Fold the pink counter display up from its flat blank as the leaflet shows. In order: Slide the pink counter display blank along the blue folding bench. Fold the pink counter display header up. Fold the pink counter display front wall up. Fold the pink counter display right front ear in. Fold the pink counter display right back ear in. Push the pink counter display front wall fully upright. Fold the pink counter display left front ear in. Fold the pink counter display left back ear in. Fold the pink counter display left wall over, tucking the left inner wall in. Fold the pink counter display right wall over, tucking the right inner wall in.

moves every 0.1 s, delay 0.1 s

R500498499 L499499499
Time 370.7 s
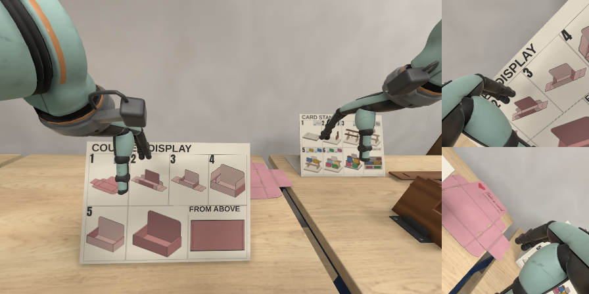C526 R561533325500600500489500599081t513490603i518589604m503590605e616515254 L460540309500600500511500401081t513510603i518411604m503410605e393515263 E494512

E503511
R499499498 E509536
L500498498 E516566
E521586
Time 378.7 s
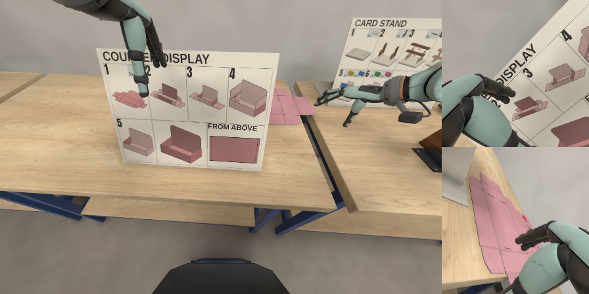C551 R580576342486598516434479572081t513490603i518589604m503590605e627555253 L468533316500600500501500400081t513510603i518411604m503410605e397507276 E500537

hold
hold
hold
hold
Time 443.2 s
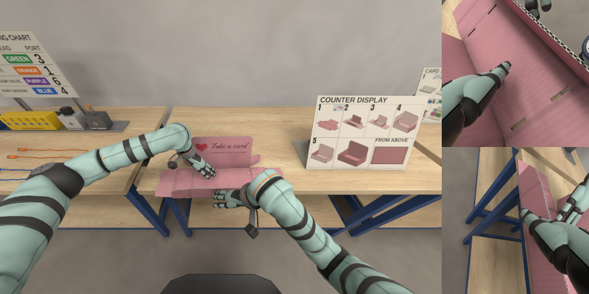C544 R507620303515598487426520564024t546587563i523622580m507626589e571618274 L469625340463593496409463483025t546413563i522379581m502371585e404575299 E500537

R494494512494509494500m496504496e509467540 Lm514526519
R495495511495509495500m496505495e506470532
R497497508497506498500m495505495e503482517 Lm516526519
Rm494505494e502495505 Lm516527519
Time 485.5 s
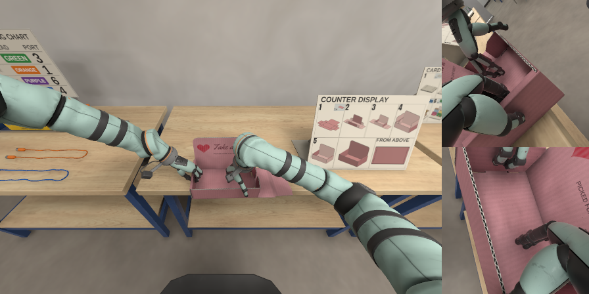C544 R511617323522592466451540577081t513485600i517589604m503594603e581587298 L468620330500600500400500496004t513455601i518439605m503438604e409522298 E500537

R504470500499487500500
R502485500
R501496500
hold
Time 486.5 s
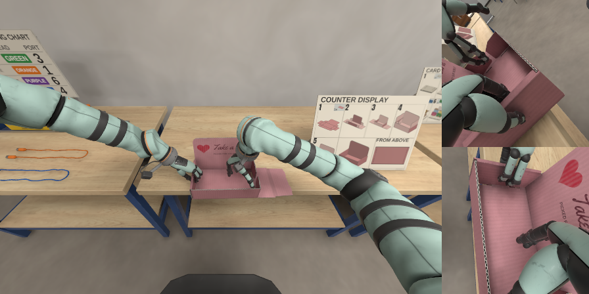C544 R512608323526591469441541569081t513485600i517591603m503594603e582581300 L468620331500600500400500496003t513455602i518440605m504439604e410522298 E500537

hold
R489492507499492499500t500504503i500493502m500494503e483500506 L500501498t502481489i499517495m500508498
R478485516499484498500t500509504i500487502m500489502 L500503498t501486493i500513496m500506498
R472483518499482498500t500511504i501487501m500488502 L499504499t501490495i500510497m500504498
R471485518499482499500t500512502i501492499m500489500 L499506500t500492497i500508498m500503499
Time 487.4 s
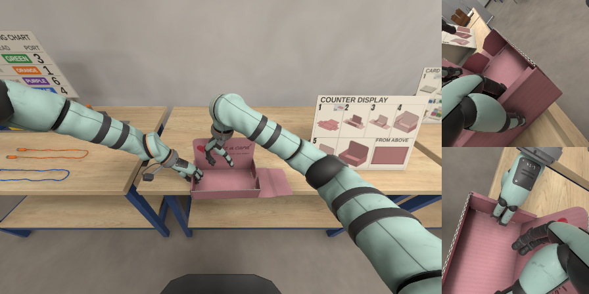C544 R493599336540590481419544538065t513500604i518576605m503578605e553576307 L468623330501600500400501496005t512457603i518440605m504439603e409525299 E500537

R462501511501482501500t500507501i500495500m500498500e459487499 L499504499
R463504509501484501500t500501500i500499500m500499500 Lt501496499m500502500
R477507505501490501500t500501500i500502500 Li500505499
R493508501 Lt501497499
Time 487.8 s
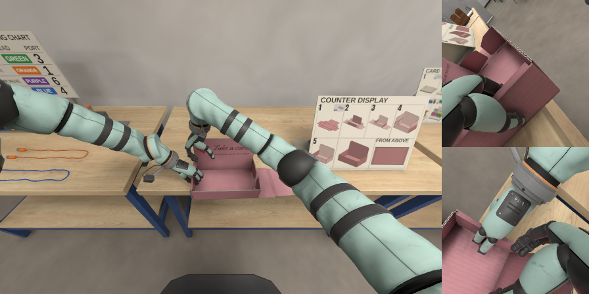C544 R478601341543590490412544517058t513504605i518573605m503576605e538572306 L468625331501600500400501496006t512457603i518439605m504438604e410526300 E500537

R500504499 Lt501494498i500507499m500504500
R502501499501500500500
Lt501493498
Lt501492497
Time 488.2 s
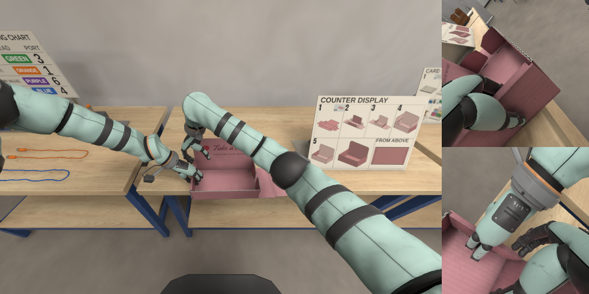C544 R477604342543590492412544516060t513503605i518575605m503576605e538573306 L468625331501600500400501496005t512458604i518440605m504439604e409526300 E500537

R501499499
R504504499 L500501499
R507509499
R506510499501501500500
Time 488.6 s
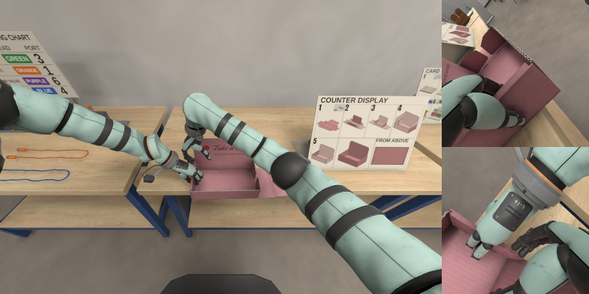C544 R478605342543590492412544516060t513503605i518575605m503576605e539573306 L468625331501600500400501496005t512457604i518440605m504439604e410526300 E500537

R504508500
R503507499
R503507499
R502507499i500503500
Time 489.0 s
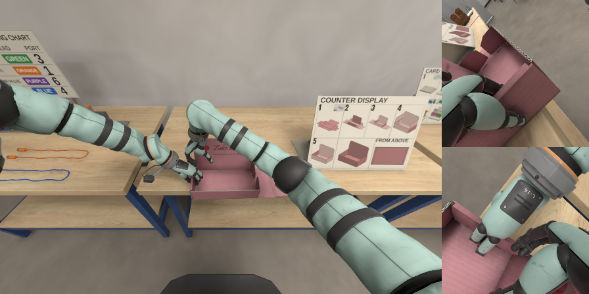C544 R479609342543590493412543517057t513503605i517572605m503574605e540577305 L468625331501600500400501496005t512457604i518440605m504439604e409526300 E500537

R503508500i500505500m500502501
Rm500504502
R502506500499500499500i501507500
Ri501508499m500506501
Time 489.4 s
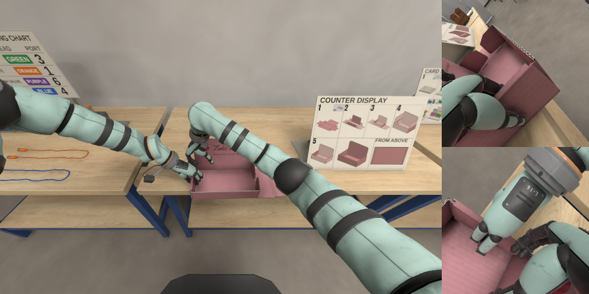C544 R479610342542591493411542517055t513503605i517571606m503572605e541578306 L468625331500600500400500496005t512457604i518440605m504439604e409526300 E500537

R502505499i501509499m500508501
Ri501510499
Rm500508501
Ri500510499m500508501
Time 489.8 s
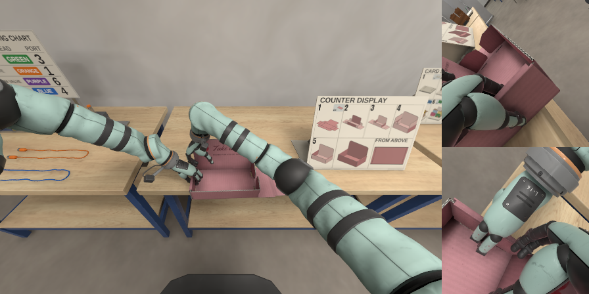C544 R479609342541591493411542517057t513503605i518573605m503573605e541578306 L468625331500600500400500496005t512457604i518440605m504439604e409526300 E500537

Rm500508501
Rm500508500
R502502500i500509499 Lt503492497
R502498500
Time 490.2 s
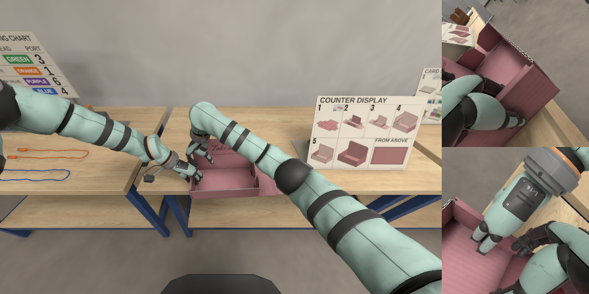C544 R479609342541591493411541517060t513503605i518576605m503576606e541578306 L468625331500600500400500496006t512458604i518440605m504439604e409526301 E500537

R501493500
R501487499
R504480498i500502499m500498500
R506477498i500497500m500495500
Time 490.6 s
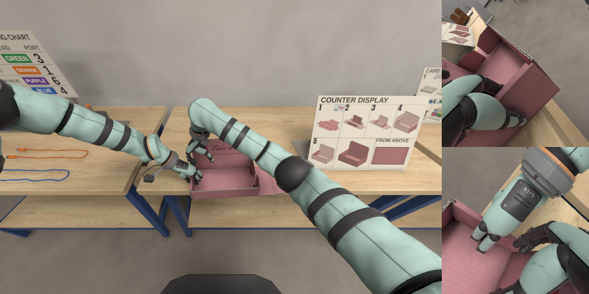C544 R480606342542590492411543517066t513503605i518583605m504582606e542574306 L468625331500600500400500496005t513458604i518440605m504440604e410526299 E500537

R504485498i500494501m500495500
R502494499i500494501
R501498499m500498500
hold
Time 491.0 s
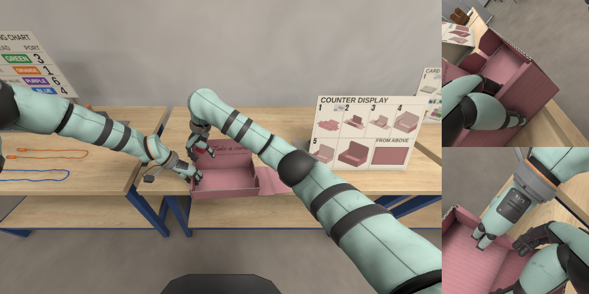C544 R481601342543590492412544517061t513503605i518577605m504577606e542572307 L468625331500600500400500496005t513458604i518440605m504440604e410526300 E500537

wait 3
R502499499
hold
Lt500492497
hold
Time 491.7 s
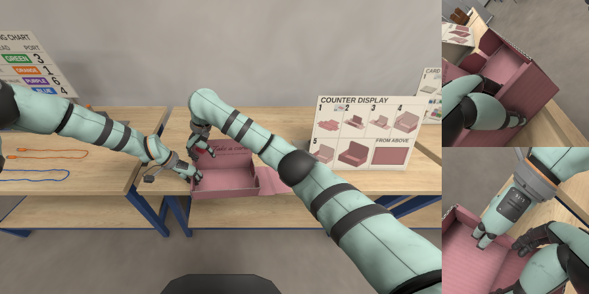C544 R481601342543590492412544517060t513503605i518576605m504576606e543572307 L468625331500600500400500496005t513458604i518440605m504440604e410526300 E500537

hold
L500500501500502501500t503482492i500512497m500506498
L500500505500504501500t505470483i499520493m500510496
R501498499 L500500508500506500500t505467479i499523491m500512495
L500500510500507500500i499524491m500512495
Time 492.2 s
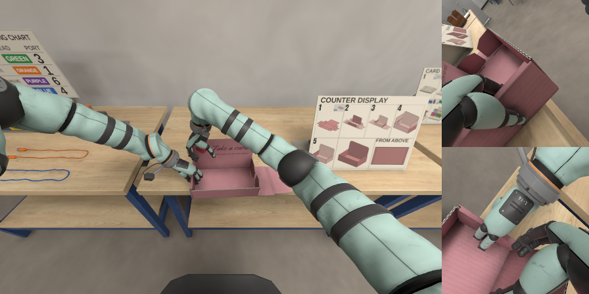C544 R481601342543590492412544517060t513503605i518576605m504576606e543572307 L468625332500600500400500500004t513456603i518440605m504440604e411526300 E500537

L500499510500507500500
L500499509500507500500
L500499506
L500499502501502501500
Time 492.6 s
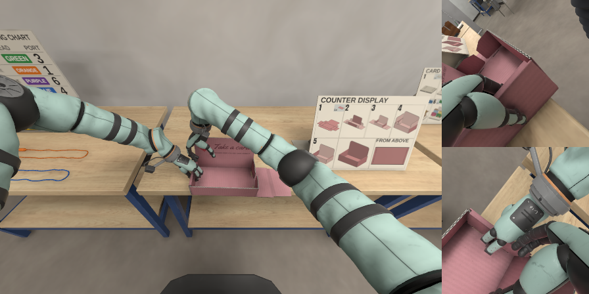C544 R481601342543590492412544517060t513503605i518576605m504576606e543572307 L467625336500600499400501510003t514456603i519440605m503441604e413528302 E500537

L501499500
hold
Rt500498500i500501500m500501500 L501499499500500500500t504470481i498522492m500511496
R515495498500502500500t500493500i500507500m500507500 Lt501484493i499511497m500506498
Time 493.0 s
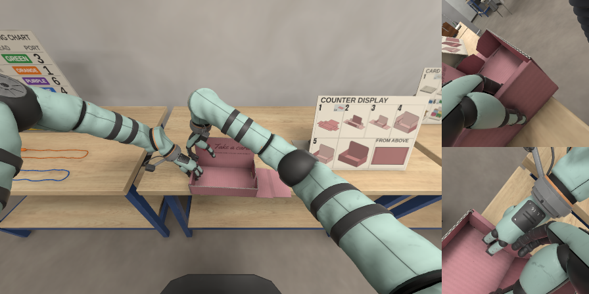C544 R481601342543590492412544517060t513503605i518576605m504576606e543572307 L467625337500600500401500511003t514456603i518440605m503441604e413529302 E500537

R536489497500506500500t500488499i500510500m500512500 Lt500501500i501500500m501500500
R550489495500507502500t500484496i500515496m500516497e547507502 Li501499500m500499500
R554494493501505504500t500483493i500516493m500518494e552514496 Lt501501500i501498500m500498500
R555499492501503506500t499483491i500515491m500515492e554518490 L501497499t500501500i500498500m500498500
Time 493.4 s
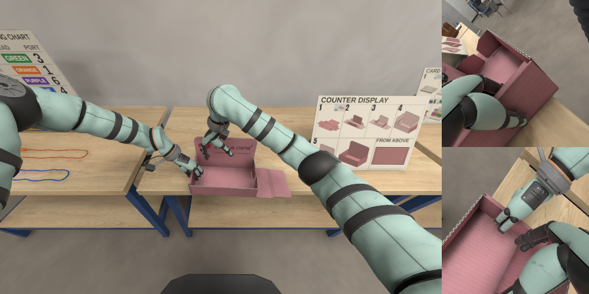C544 R499597340539592490412540525081t513487602i518590604m504592603e562575307 L467625337500600500401500511008t514459604i519439605m504439604e413528302 E500537

R554501491502503508500t497483489i500518488m500517489e553519483 L502493499t500502500i500497500m500497500
R554502491502503508500t500487490i500514490m500512491e551520478 L504487499t499516500i500491500m500491501
R555502490502502507500i500510492m500509493e547519475 L508480498t500525499i499486500m500485501
R554505488502502508500e544520470 L509475498500499500500t499529500i499483500m500481501
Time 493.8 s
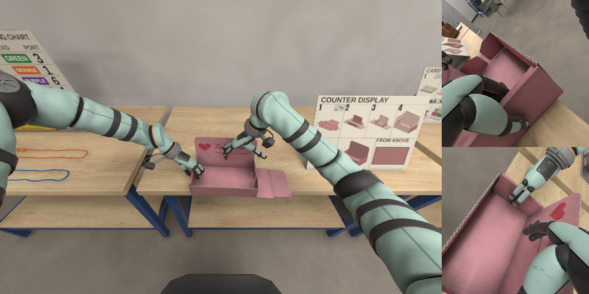C544 R523599337527596492409528529081t512470590i518608592m503609592e585584298 L469620337500600500401500511028t513470605i519430605m504430605e414525301 E500537

R552508486502503508500e541522464 L507470498500498500500t499526500i499486500m500482500e499485493
R551511484502505508500e536524459 L506473498500497503500t499517500m500490500e503483494
R549513482503505508500e532525455 L508479499500495507500i500498500m500497500e516481497
R549514481503505508500e528524451 L511485501499494512500i500502500m500502500e529480499
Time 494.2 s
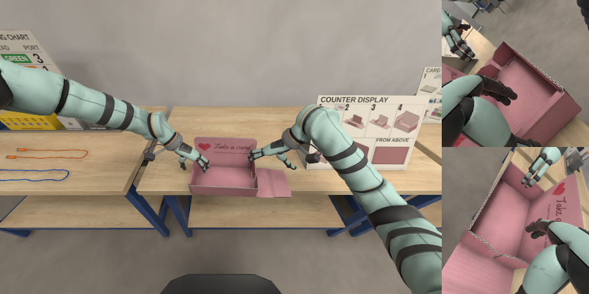C544 R544604331513599496408514536081t513469589i518610590m503610591e601595280 L472609337495600500400495506068t512495604i518416605m503414605e417516298 E500537

R550515481503506508500e522523450 L513490502499494515500i500504500m500504500e538482500
R545515480504506508500e514523449 L514492502500494517500i500504500m500504500e543484500
R538516478504506508500e506525449 L513493502501494517500i500504500m500504500e544487498
R526518474505508509500 L514494502501494516500i500504500m500504500e544492498
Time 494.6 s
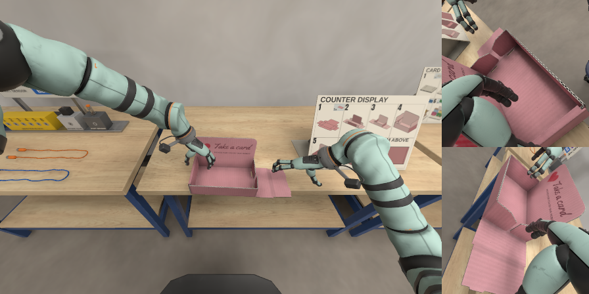C544 R562611323499600501410499544081t513469589i518610590m503610591e607606257 L477606338471596498404471496064t512496604i518421605m504419605e433508298 E500537

R511521471507510510500 L515496503500493515500m500505500e543498498
R502521469508511511500 L520506506500492511500m500504500e535511504
R500521469508511511500 L528519508500491505500e525527513
R501522470508511511500 L523528507500493501500e512533516
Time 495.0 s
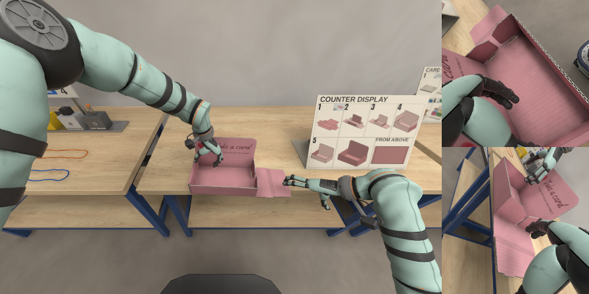C544 R565620310483598514421478557081t513469589i518610590m503611591e596621232 L486609341456589492412455486060t512497604i518424605m504424605e449512300 E500537

R501522469508511511500 L510531503e501531515
R500523471508512510500e448510446 L501523500e496521510
R498525475509511510500e454500449 L499509498
R497530481510510510500e458496458
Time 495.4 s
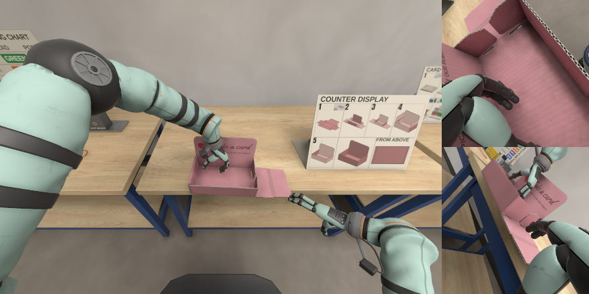C544 R566630300472592529435460564081t513469589i518610590m503611591e579627213 L489619342456589491412455483060t512497604i518424605m504424605e449521303 E500537

R496535490511511509500e461497470
R494537496511511509500e466496479
R493538498511510509500e472496486
R495527498508508506500e481497492
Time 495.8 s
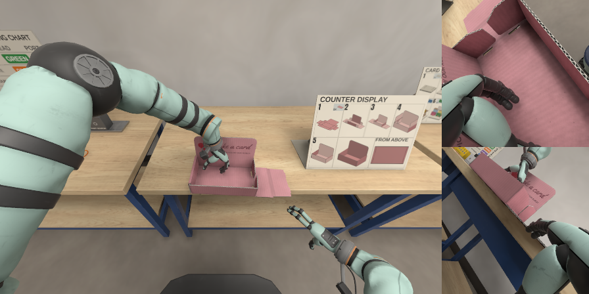C544 R563645297465580548453441565081t513469589i518610590m503611591e562625198 L489619342456590491412456483060t512497604i518424605m504424605e449522304 E500537

R498511498e492498497
Re499499499
hold
hold
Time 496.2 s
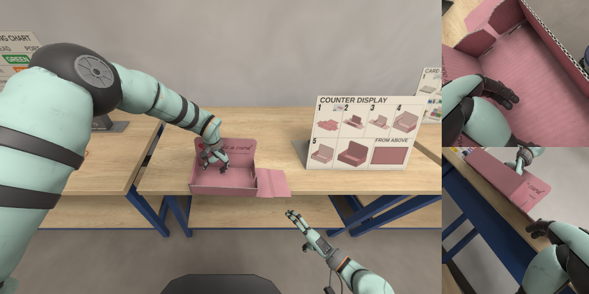C544 R563651297465577554459436565081t513469589i518610590m503611591e557624196 L489619342457590491412456483060t512497604i518424605m504424605e449522304 E500537

hold
R499498500501500500500
R498498500 L497498498
hold
hold
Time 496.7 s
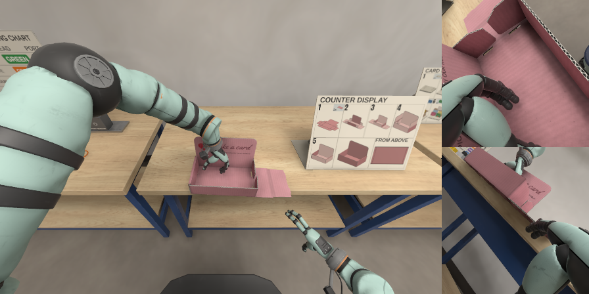C544 R563651297465576554459435564081t513469589i518610590m503611591e557624196 L489619342457590491412456483060t512497604i518424605m504424605e449521304 E500537

L499498499
hold
R500498501 L499499499
R500499515e516504508 L500505499
R499500532e533506517 L501511499501501499500
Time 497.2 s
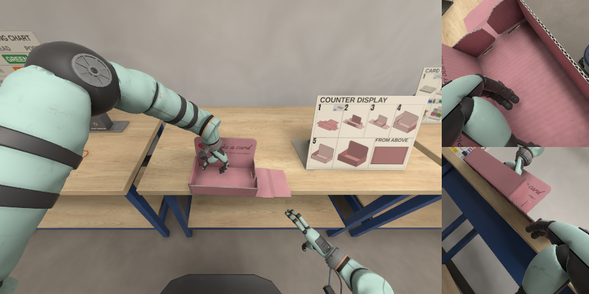C544 R563650300465576554459435564081t513469589i518610590m503611591e560625198 L489620342457590491412456483060t512497604i518424605m504424605e449522305 E500537

R499499535e534506521 L500514500
R500497529e527503519 L498514500500500500500
R500490516500501499500e524499510 L498509499
R500482505499500499500e525494500
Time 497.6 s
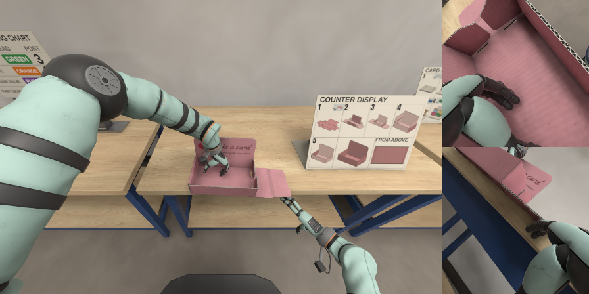C544 R562649313465577554459436565081t513469589i518610590m504610591e572626205 L489624342458590492411457483058t512497604i518427605m504425605e448525306 E500537

R500476501499498499500e526493498
R500471501498497498500e526493501 Li500496500
R499469502497494497500e529492507 Li500495500
R498469503497490498500e534490514 Lm500498501
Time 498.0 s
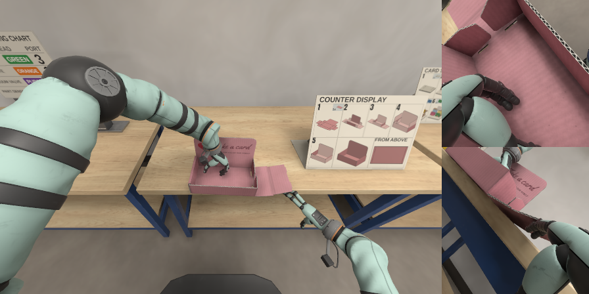C544 R563640313465579550455439565081t513469589i518610590m504610591e581623205 L489624343459591492411458483058t512497604i517427605m503425605e448525306 E500537

R496470505497488498500e537489521 Li500494500
R493471507496487497500e537487526
R491472509496485496500m500501499e535485532 Li500493500
R489473511496485495500i500501499m500501500 Lm500497501
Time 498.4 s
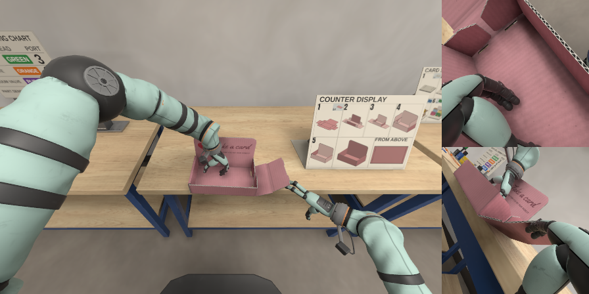C544 R560626316460584537438445557081t513469589i518609591m503610591e600617218 L489624343459591492411458483058t512497604i518427605m504425605e448525306 E500537

R486476512496485495500 Li500492500
R484478513497486495500i500501498
R483480514496487495500i501502498 Li501491500
R482482515496488494500 Lm500497501
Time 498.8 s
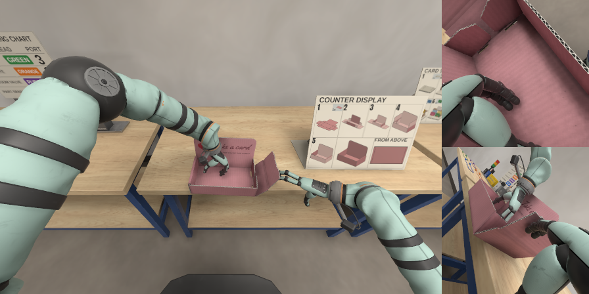C544 R555618320460588525425453547081t513469589i517609591m503611591e608611231 L489624343459591493411458483058t512497604i518427606m504425605e448525306 E500537

R482486515497489494500 Li501490499
R483488514497490494500i500502498
R488492509498494496500 Lm499497500
Li500489498
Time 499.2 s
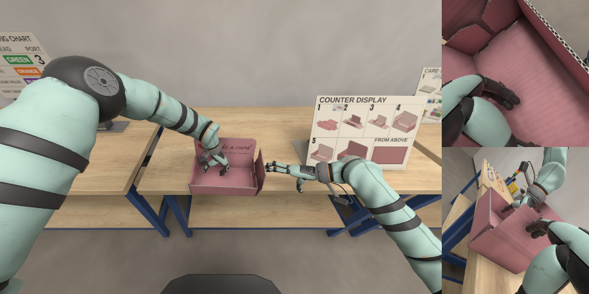C544 R548613326466593514414463536081t513469589i518610589m503611591e613603252 L489624343459591492411458483059t512497604i518427606m504425605e448525306 E500537

hold
hold
Ri500501500 Li500488498
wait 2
R498500501
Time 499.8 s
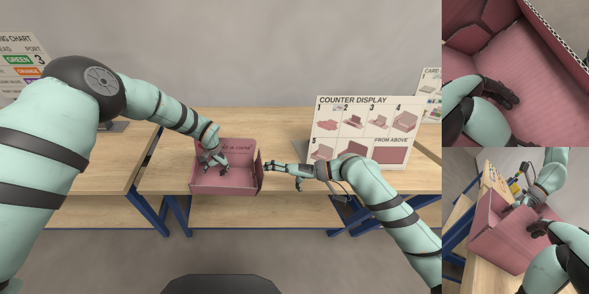C544 R548613326465593514414463536081t513469589i518611589m503611591e613603252 L489624343459591493411458483059t512497604i518426605m504424605e448525306 E500537

Ri501501500 Li501488499
Li501487499
Ri501500500
Lm499498501
R497498501500499499500t500504504i500494505m500495504
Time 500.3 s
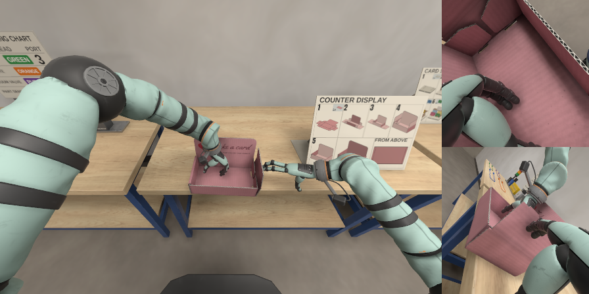C544 R548613326465593514414463536081t513469589i518611589m503611591e613603252 L489624343459591492411458483060t512497604i518426606m503424605e448525306 E500537

R491495502499498498500t500509508i500488509m500489508
R488493503499497497500t500511508i500487509m500487509 Li501486497
R488493504499496496500t500509506i500487509m500487508
R490493504498496496500t500506503i500495503m500495503
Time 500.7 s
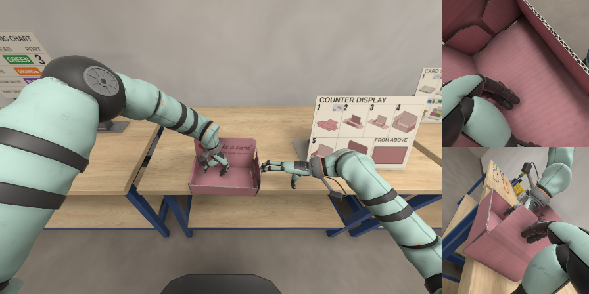C544 R544611327469594512412466532081t513479597i518598599m503599600e612601258 L489624343459591492411458483059t512497604i518426605m503424605e448525306 E500537

R491494504498496496500t500504502i500495503m500495503
R490495504499496496500t500504502m500497502 Li501485498
R490495504499496496500t500503502m500499500
R490496504499496497500t500506502i500491503m500495502
